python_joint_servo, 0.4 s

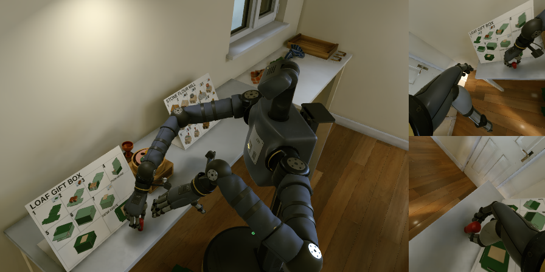R joints 76 10 -96 70 77 -41 3, 590 87 849, 0 -1 -100, 51 86 -1, 26, tips 15 24 125, 24 65 126, 7 65 126, -10 40 66, -21 39 59. L joints 98 76 -71 126 83 -82 41, 455 284 1137, 0 0 -100, -98 18 0, 96, tips 15 28 114, 21 -121 114, 4 -122 115, -13 -122 112, -29 -118 91. Torso joints 700. Base. Camera 545 941 1954, -18 -77 -61, -98 17 7
right.servo_j([1.319, 0.181, -1.673, 1.219, 1.345, -0.710, 0.060])
right.gripper.move(0.026)
right.move_thumb(0.015, 0.024, 0.125)
right.move_index(0.024, 0.065, 0.126)
right.move_middle(0.007, 0.065, 0.126)
right.move_ring(-0.010, 0.040, 0.066)
right.move_little(-0.021, 0.039, 0.059)
left.servo_j([1.704, 1.321, -1.235, 2.200, 1.452, -1.431, 0.710])
left.gripper.move(0.096)
left.move_thumb(0.015, 0.028, 0.114)
left.move_index(0.021, -0.121, 0.114)
left.move_middle(0.004, -0.122, 0.115)
left.move_ring(-0.013, -0.122, 0.112)
left.move_little(-0.029, -0.118, 0.091)
torso.move(0.700)
base.move(0.000, 0.000, 0.000)

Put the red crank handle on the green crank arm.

right.gripper.move(0.009)
right.move_thumb(0.016, 0.036, 0.122)
right.move_index(0.023, 0.058, 0.124)
right.move_middle(0.006, 0.059, 0.123)
right.move_ring(-0.010, 0.040, 0.064)
right.move_little(-0.021, 0.039, 0.057)
left.move_thumb(0.015, 0.027, 0.114)
left.move_index(0.021, -0.122, 0.114)
left.move_little(-0.029, -0.118, 0.092)
base.move(0.000, 0.000, -0.001)
